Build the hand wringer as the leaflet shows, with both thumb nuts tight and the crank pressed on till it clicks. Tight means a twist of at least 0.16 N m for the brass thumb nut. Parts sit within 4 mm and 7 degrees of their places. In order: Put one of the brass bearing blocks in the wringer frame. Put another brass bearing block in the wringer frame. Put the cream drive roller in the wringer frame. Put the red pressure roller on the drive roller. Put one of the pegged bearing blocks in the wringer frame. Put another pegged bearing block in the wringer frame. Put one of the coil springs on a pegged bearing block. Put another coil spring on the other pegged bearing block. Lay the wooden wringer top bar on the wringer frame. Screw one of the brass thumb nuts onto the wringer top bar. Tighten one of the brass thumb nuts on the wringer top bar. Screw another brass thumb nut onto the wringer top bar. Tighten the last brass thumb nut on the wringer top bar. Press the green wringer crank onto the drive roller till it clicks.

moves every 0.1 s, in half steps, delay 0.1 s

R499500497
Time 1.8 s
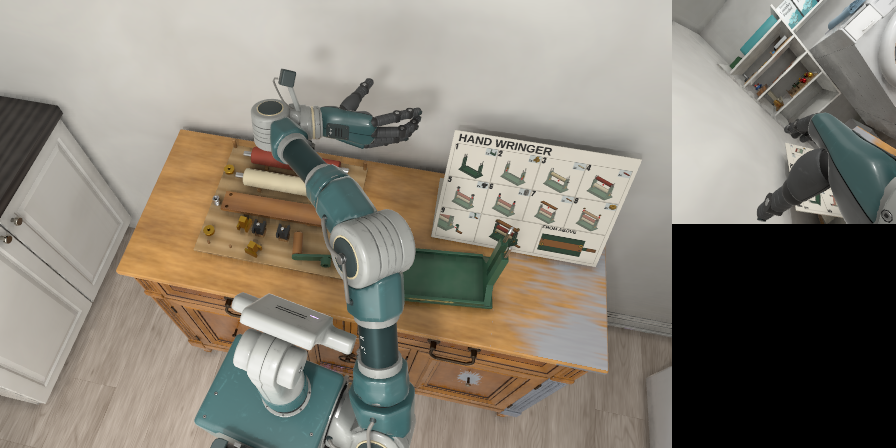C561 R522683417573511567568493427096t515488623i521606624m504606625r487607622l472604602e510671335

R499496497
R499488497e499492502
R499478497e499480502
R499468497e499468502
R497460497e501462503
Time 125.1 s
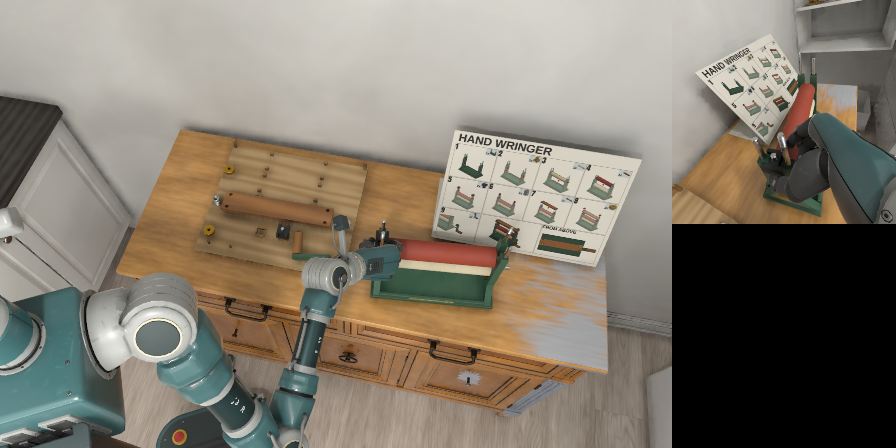C561 R522765386507570571599501489021t515522624i515571625m507544565r490542558l478541552e468748276

R496490486m499500506r500499506l500499504
R494472465m499500505e519466460
R480464448500504500500m500499504r500501503l500500502e515458446
R463470445499512502500m500500502r500500502l501499502e486478456
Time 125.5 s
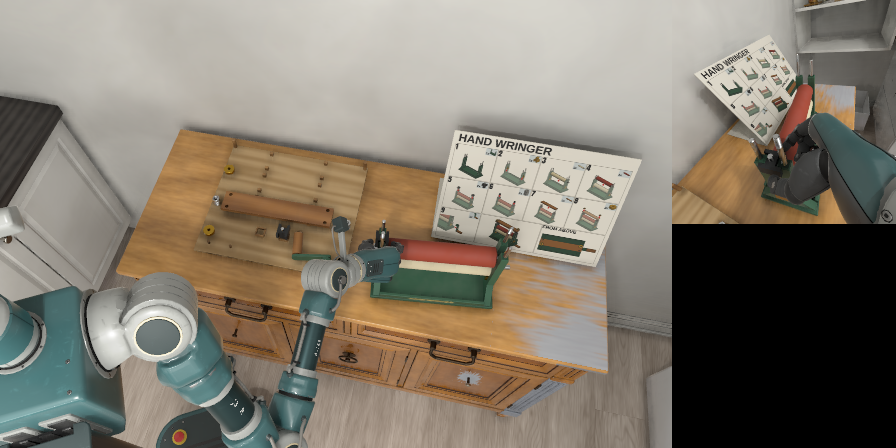C561 R521761382508570571599500489023t515521624i515573625m506544573r490540564l478540557e470743269

R438500462499522502500l501500502e459510483
R414534492497528501500e465526512
R399558517497530501500l500500501e486530533
R396562526497528501500e502528547
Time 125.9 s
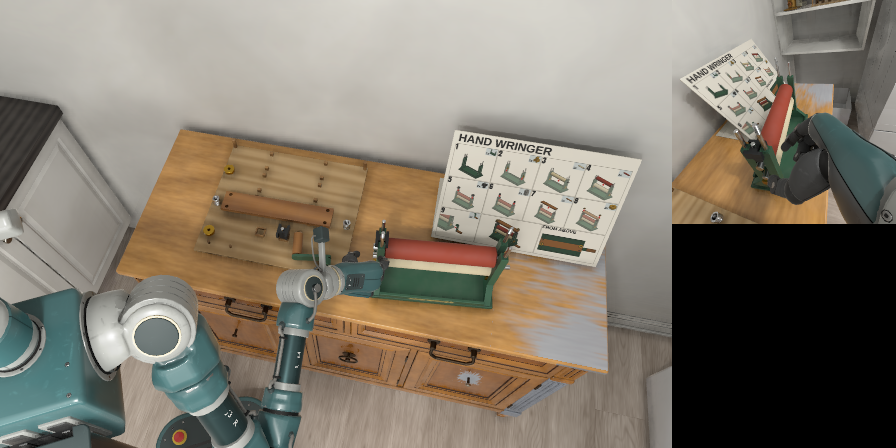C561 R508763375517571568597502474023t515521624i515573625m506543574r490540566l479539559e463746269

R395560528499524502500e515524555
R394556530500518500500e509528559
R395552535503510499500e505530564
R396550539503504499500e485534562
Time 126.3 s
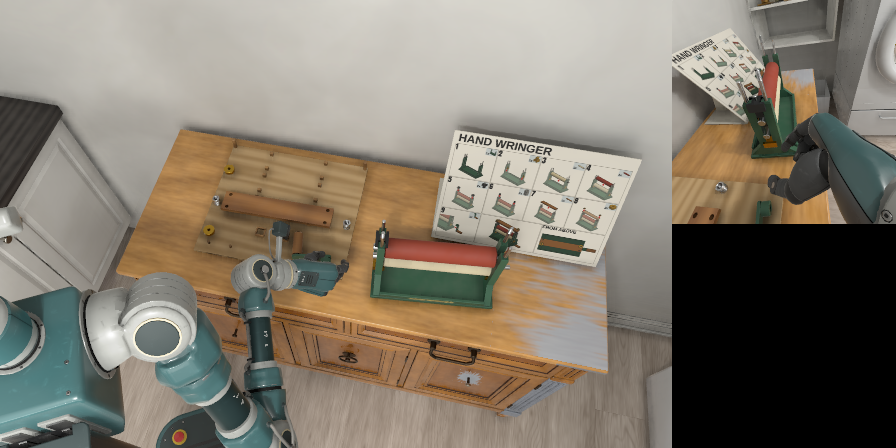C561 R488775381527571565591502460023t515521624i515573625m506543574r490540566l478539560e464752280

R399550544503498499500e468532555
R401550549505490497500e458530548
R410552554508482496500e472522544
R422554557508476496500e495514542
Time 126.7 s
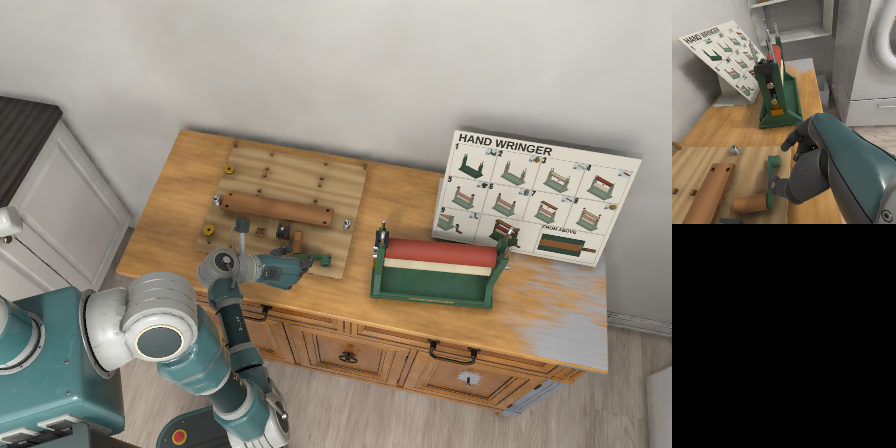C561 R468785390527569568593501462023t515521624i515573625m506543574r490540566l478539560e458758290

R441550555508474496500e509506540
R466544550505476497500
R485530535504484499500
R495514515502492501500
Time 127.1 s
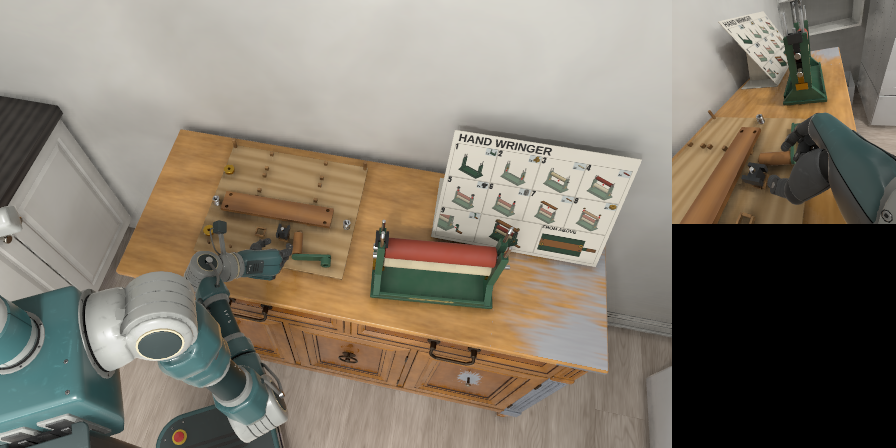C561 R458794402517565574597500477023t515521624i515573625m506543574r490540566l478539560e459759297

R497502501
hold
hold
hold
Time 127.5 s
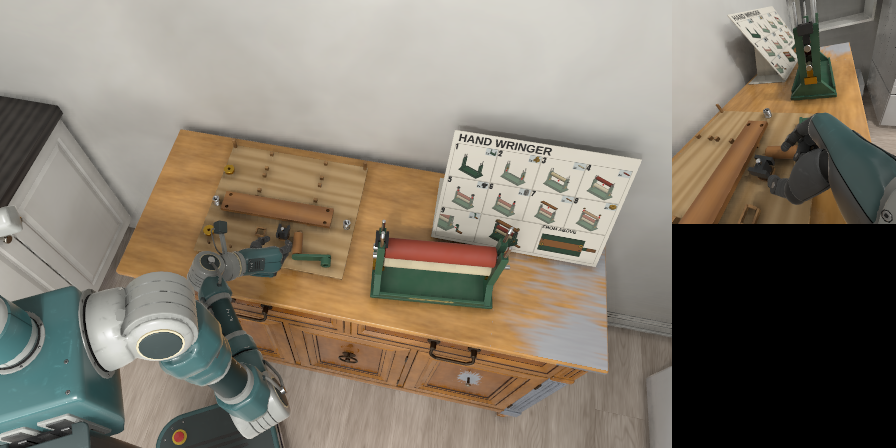C561 R458795403516565575598500479023t515521624i515573625m506543574r490540566l478539560e459759297

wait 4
R503508509
R506518521
R507526531
R506528533
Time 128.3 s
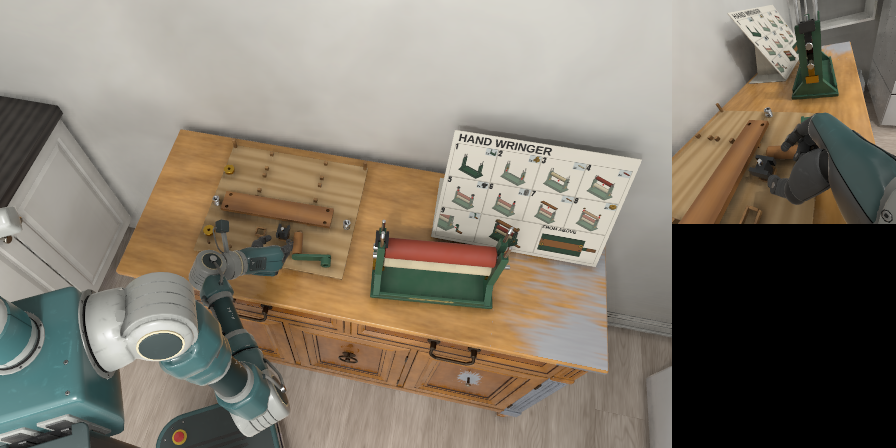C561 R459798405516565575598500479023t515521624i515573625m506543574r490540566l478539560e458759300

R506524529
R502518520
R499508510
R499502502
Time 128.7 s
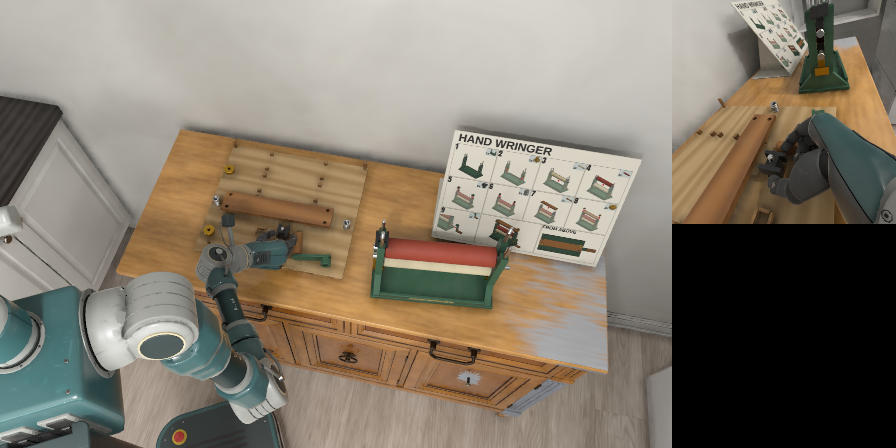C561 R460802411516565575598500479023t515521624i515573625m506543574r490540566l478539560e457760305

hold
hold
hold
Rt500502500i500497500
Rt500504500i500495500
